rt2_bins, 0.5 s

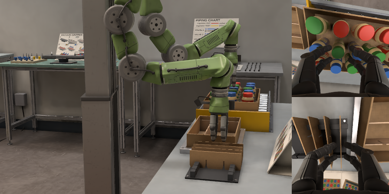R 338 -193 27, 0 0 -100, 21 98 0, 17, tips 18 -16 146, 18 16 147, -18 16 146, -18 -16 146. L 441 360 136, 0 0 -100, 10 99 0, 44, tips 18 30 147, 18 -30 147, -18 -30 147, -18 30 147. Base. Camera 174 -1771 474, -6 98 -19, 100 6 -1

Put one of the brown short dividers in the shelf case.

0 128 129 107 128 128 128 251 128 134 128 128 121 128 128 122 128 128 134 128 128 128 128 128 128 128 167 128 128 128 128 128 128 128 128 128 128 128 128 128 128 128
